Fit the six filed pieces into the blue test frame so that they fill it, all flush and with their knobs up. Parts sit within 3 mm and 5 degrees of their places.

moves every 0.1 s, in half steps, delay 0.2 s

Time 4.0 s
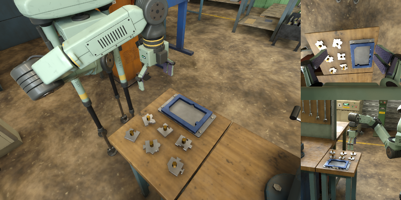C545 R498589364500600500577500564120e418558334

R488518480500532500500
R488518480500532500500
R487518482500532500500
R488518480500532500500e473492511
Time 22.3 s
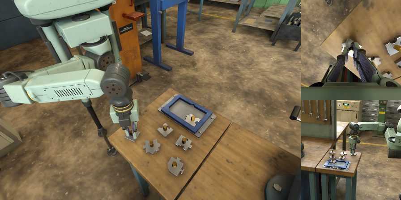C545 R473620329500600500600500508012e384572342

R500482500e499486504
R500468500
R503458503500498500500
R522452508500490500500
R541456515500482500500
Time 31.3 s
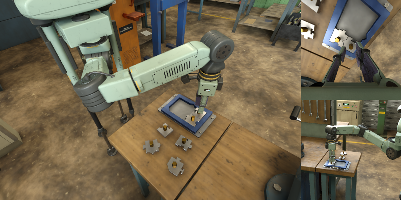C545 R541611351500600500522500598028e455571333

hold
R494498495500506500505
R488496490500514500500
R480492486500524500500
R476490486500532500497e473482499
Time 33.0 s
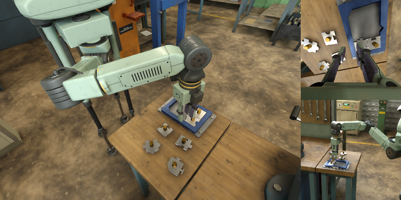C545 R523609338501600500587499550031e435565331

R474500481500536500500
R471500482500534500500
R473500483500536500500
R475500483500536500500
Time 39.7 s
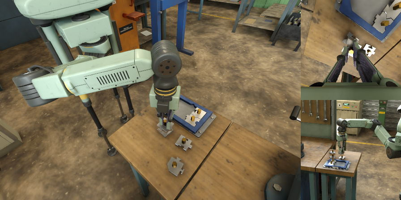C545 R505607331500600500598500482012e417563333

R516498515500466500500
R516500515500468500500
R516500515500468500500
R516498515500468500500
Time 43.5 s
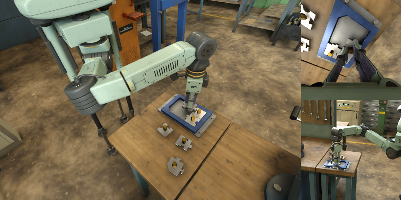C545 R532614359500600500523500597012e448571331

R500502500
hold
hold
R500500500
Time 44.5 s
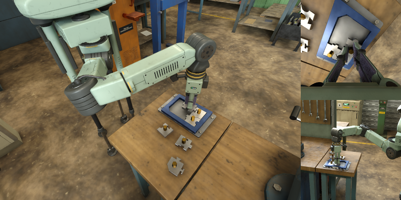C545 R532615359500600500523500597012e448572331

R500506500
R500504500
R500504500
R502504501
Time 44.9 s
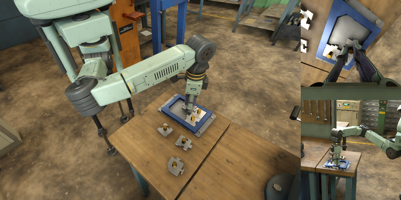C545 R533617359500600500523500597012e448572331

R503502500
hold
R500500500
hold
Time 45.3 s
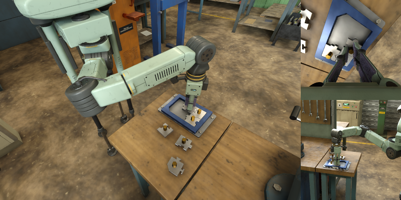C545 R533618358500600500523500597012e448573331

hold
hold
R500502500500500500516
hold
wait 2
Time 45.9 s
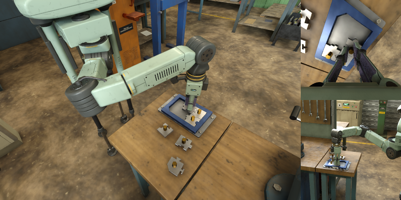C545 R533618359500600500523500597018e448573331

hold
hold
R500494500
R499488502
R499480502
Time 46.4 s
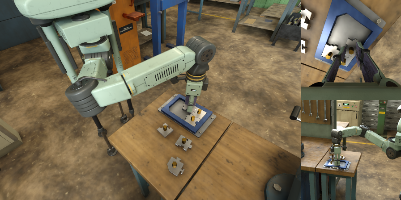C545 R533618359500600500523500597028e448573331

R500472500
R500474500
R500482500
R500490500
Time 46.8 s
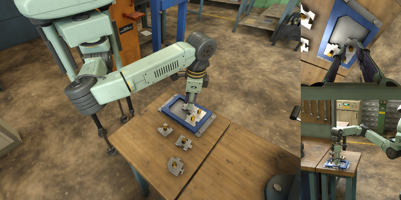C545 R533614359500600500523500597028e448571331

hold
hold
hold
R492496491500500500505
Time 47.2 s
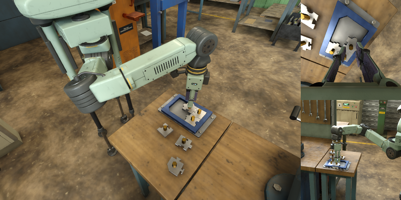C545 R533611359500600500523500597028e449570331

R481494482500502500500
R467492471500504500500
R457494460500504500500
R454496455500504500505
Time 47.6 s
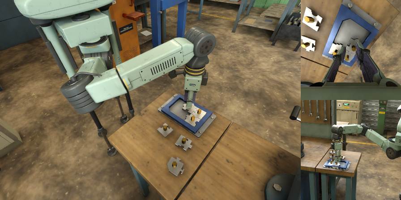C545 R530610356500600500524500597028e446570331

R453498457500504500500
R451500458500506500497
R453502460e446496500
R453502460500504503500e441474509
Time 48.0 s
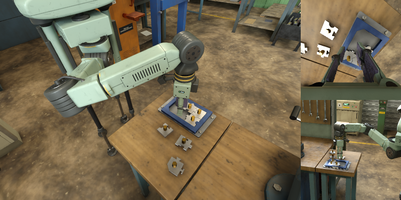C545 R520609347501600500527500596033e435571329

R453502460500506503500e444472512
R459508465
R467518471500504500500
R479518478
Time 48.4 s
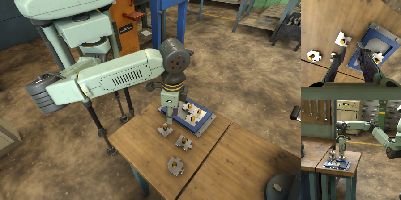C545 R510610338500600500531500595030e423568330

R486512486
R492508494
R497506497
hold
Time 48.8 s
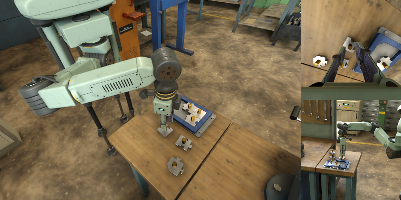C545 R505613334500600500532500595030e417570330

hold
hold
R503508500
R501516498
R501520498
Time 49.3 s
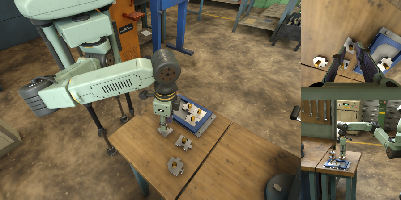C545 R505614334500600500532500595030e416570330

R500520497
R500518500
R500514500
R500508500
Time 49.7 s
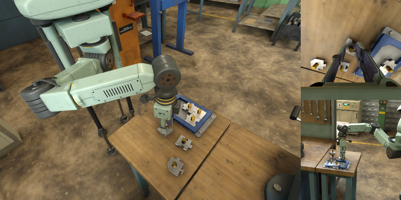C545 R505618333500600500532500595030e416572330

hold
hold
R502500501
hold
hold
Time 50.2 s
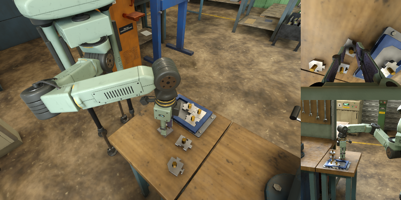C545 R505620333500600500532500595030e416573330

R500500500500500500477
hold
hold
hold
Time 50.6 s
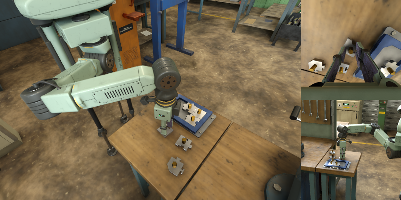C545 R505620333500600500532500595024e416573330

hold
hold
hold
hold
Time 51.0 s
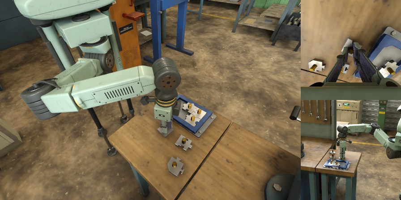C545 R505620333500600500532500595013e416573330

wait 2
R498492499
R497480500500502500500
R499468502500508500500
R499464502500516500500
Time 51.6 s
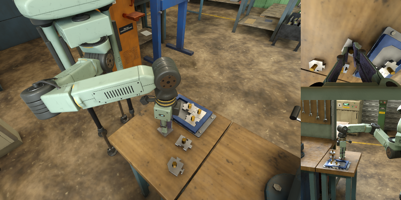C545 R505619333500600500533500595013e416573330

R502466501500526500500
R503468505500536500500
R505472509500538500500
R507474511500538500500
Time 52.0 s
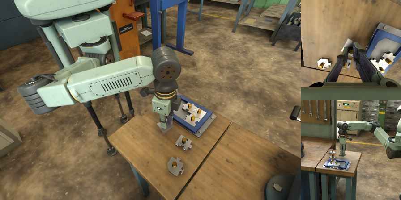C545 R505612334500600500547500588013e416569331

R507482511500538500500
R507492513500538500500
R507498513500536500500
R508498512500536500500
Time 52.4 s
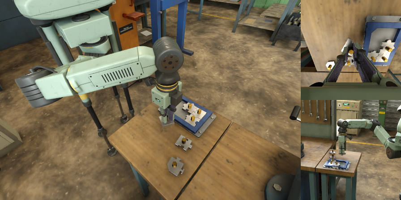C545 R507607336500600500571500571013e418563332

R507498513500538500500e504476508
R509498515500538500500
R509498515500538500500
R510500516501538498500e508502499
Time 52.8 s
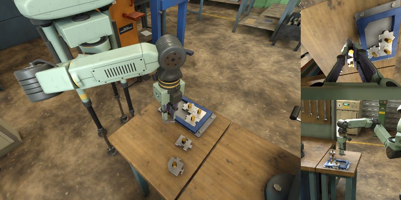C545 R508607339500600500588500548013e419559334

R510500516500538500500e512514492
R510498516500538500500
R509498518500538500500
R509498518500538500500
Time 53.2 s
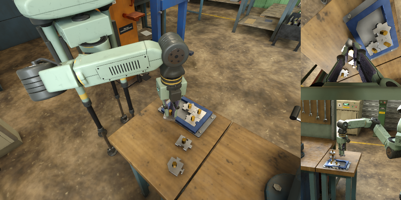C545 R511607342500600500598500521012e421559334

R509498518500538500500e513510497
R509498518500536500500e513518493
R509500518500538500500
R511498519500538500500
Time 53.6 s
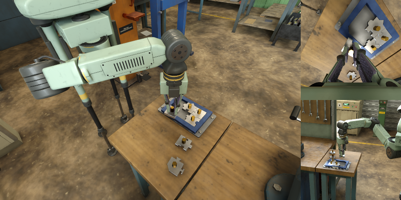C545 R512607346500600500600500492012e424558334

R509500520500538500500e514508496
R509500518500538500500e515518491
R510500516500538500500
R511498519500538500500
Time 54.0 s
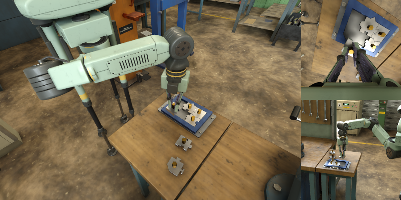C545 R514607350500600500593500464012e427558334

R511496519500538500500e510492503
R509498518500538500500e515512494
R511498519500538500500
R511500519501536498500
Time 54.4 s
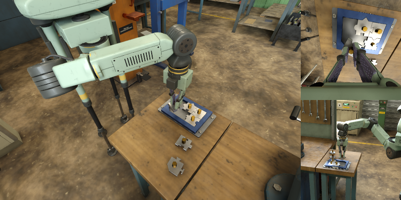C545 R517607354500600500579500439012e429557334

R511498519500538500500e512496502
R510498516500538500500e518516494
R511500514500538500500
R510500516500538500500
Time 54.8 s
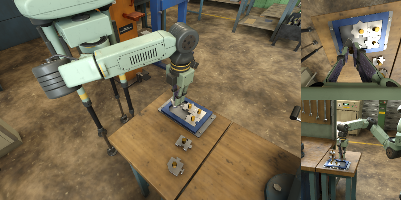C545 R519607358500600500559500419012e432557334

R509498515500538500500
R509498515500536500500e514506498
R509498515500538500500e518520494
R507500513500538500500
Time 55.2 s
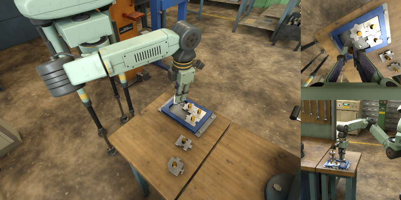C545 R521607362500600500533500406012e435557334

R507500513500538500500
R507500513500538500500e507490503
R507504511500538500500e512512494
R505508509500536500500e511520493
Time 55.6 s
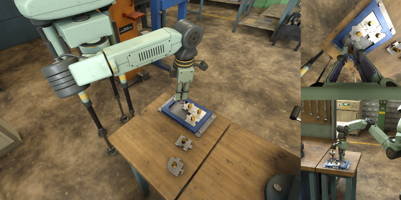C545 R523607365500600500505500400012e438557334

R505508509500530500500
R504506508500520500500
R502512504500510500500
R500518500
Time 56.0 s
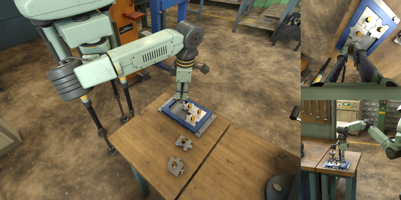C545 R524609367500600500480500402012e441559334

R500518500
R500514500
R500510500
R500508500
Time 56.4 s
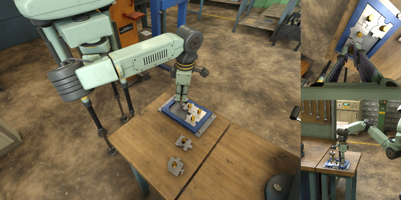C545 R524613367499600500477500403012e441560334

hold
hold
R497500500
hold
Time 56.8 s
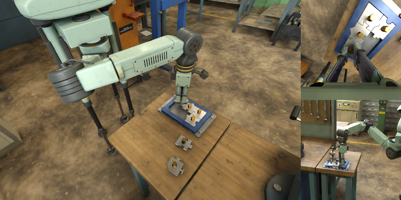C545 R524614367499600500478500403012e441561333

hold
hold
R500498500500502500500
hold
R499500502
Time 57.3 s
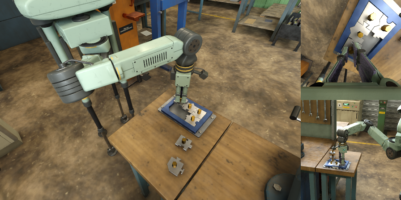C545 R524614367499600500477500403012e441561333

hold
R502502501
hold
R500502500
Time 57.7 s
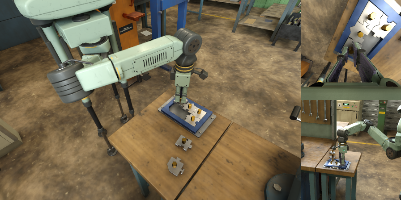C545 R524615367500600500477500403012e441561333

R500502500
hold
hold
hold
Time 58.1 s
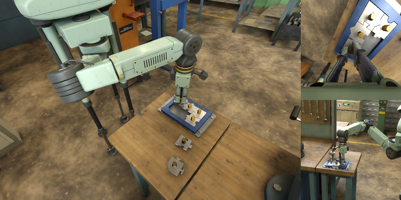C545 R524615367499600500477500403012e441561333

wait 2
R500500500
R500502500
R500504500
R501504498
R501506498
R498506499
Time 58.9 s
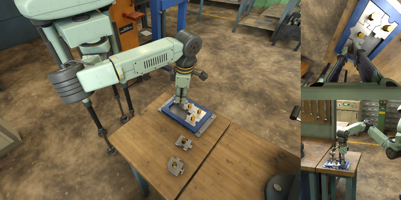C545 R524616367499600500477500403012e441562333

R498504499
R500504500
hold
hold
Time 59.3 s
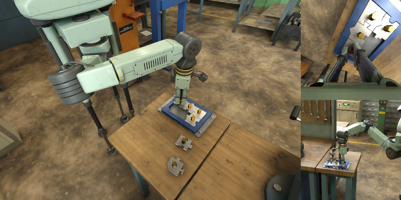C545 R524617367500600500477500403012e441562333

hold
hold
hold
R500498500
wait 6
R500500500500500500515
hold
hold
hold
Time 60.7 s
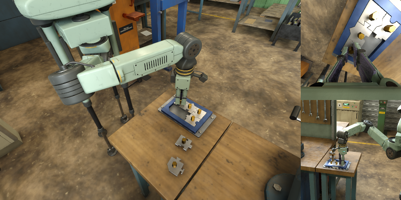C545 R524618367500600500477500403013e441562333

hold
hold
R500496500
R500488500
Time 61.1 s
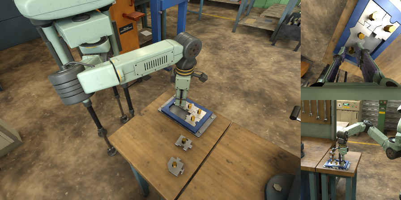C545 R524618367500600500477500403028e441562333

R500478500
R500472500
R500472500
R500480500
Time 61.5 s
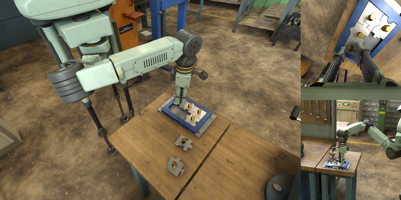C545 R524614367500600500477500403028e441561333

R500490500
hold
hold
hold
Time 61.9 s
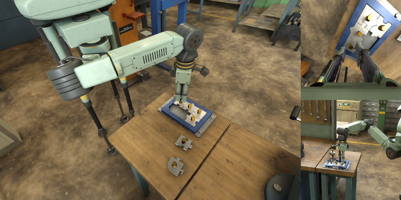C545 R524611367500600500477500403028e441559334

R499496489500496500505
R499492473500490500500
R498492455500482500500
R496494441500476500497
R497496433500474500500
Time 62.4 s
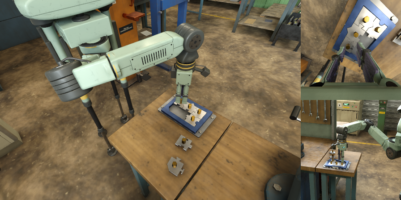C545 R524610363500600500482500402033e440560333

R497498431500472500500
R497500428498472499500
R495500427498472499500
R494500428499472502500
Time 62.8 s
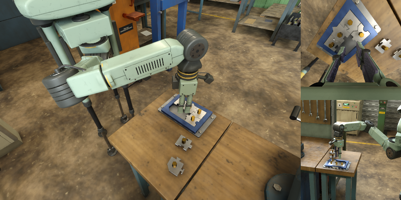C545 R523609348500600500503500400030e437564332

R494502431499474502500
R494502434498474499500
R495502439498476499500
R494510447500478500500
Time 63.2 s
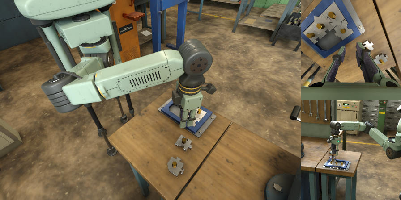C545 R522609333499600500523500403030e434567330

R495520455500482500500e494504498
R496520466497488500500
R498512478497492500500e495490503
R498508490
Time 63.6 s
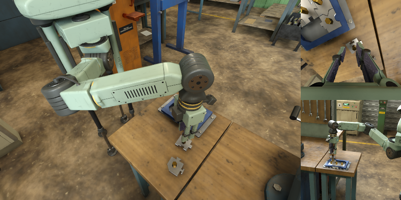C545 R521612322500600500538501407030e433570330

R500506497
hold
hold
hold
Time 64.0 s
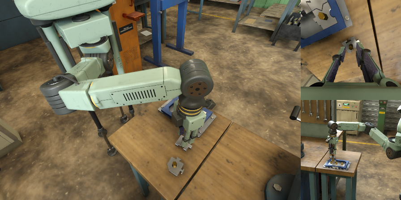C545 R521614320500600500540500408030e433569330

R499508502
R499516502
R500522500
R500522500
R500518500
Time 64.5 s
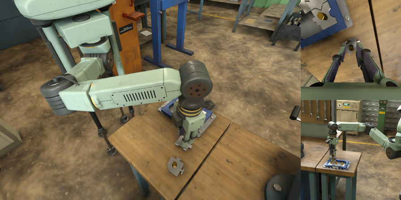C545 R521615320500600500540500408030e432570330

R500512500
R500508500
hold
hold
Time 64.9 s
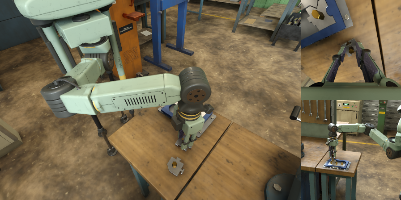C545 R521619320500600500540500408030e432572329

hold
R500500500500500500477
hold
hold
hold
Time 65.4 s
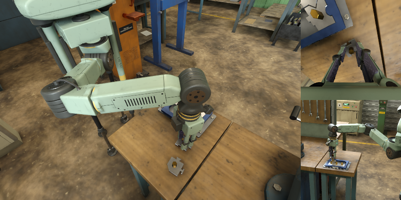C545 R521620320500600500540500408027e432572329

hold
hold
hold
hold
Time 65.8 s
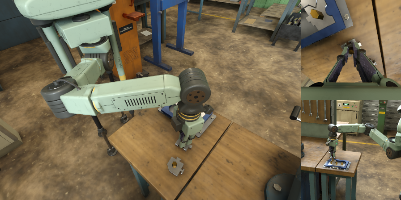C545 R521620320500600500540500408012e432572329

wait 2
R500490500
R500480500500498500500
R500470500500492500500
R500462500500484500500
